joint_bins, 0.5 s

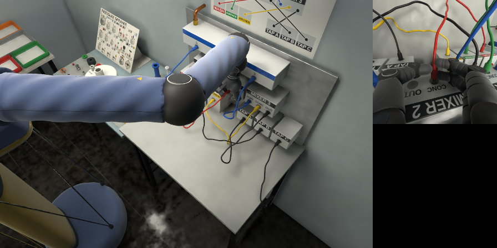R joints 87 46 -106 75 -59 13 29, 911 -386 1021, 10 27 -96, -5 96 26, 7, tips 0 -17 159, 15 9 161, -15 15 161. Torso joints 926. Base. Camera 254 -969 1961, 35 49 -80, 76 -64 -6

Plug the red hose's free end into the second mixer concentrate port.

128 128 128 128 127 128 128 0 128 128 128 128 128 128 128 128 128 128 128 128 128
